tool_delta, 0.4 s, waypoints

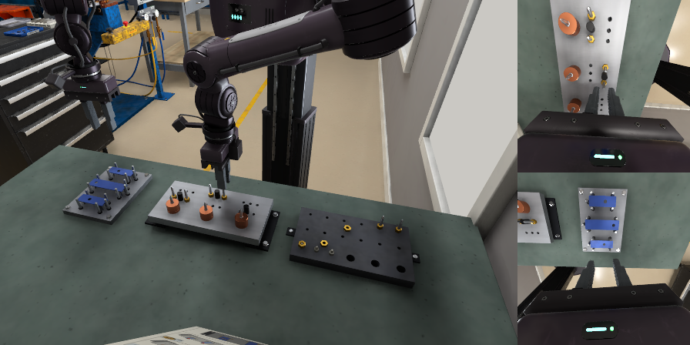R -389 388 697, 0 100 0, -99 0 16, 34. L -83 473 576, 0 100 0, 27 0 96, 16. Base. Camera 571, 0 61 79, 100 0 0

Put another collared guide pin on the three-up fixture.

R500500500500500500500 L480502483 B500500500
